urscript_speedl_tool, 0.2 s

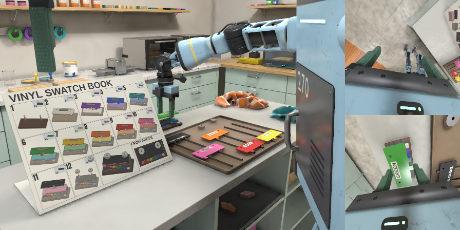R -29 371 1191, 0 100 0, 71 0 -71, 57. L -166 49 307, 0 100 0, 19 0 98, 110. Base. Camera 434, 0 30 95, 100 0 0

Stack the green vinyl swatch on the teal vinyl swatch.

speedl(in_tool([-0.003, -0.004, 0.006, 0.00, 0.00, 0.00]), a=5) # right
rq_move(146) # right
speedl(in_tool([0.000, 0.000, 0.000, 0.00, 0.00, 0.00]), a=5) # left
rq_move(0) # left
set_base([0.000, 0.000, 0.00])
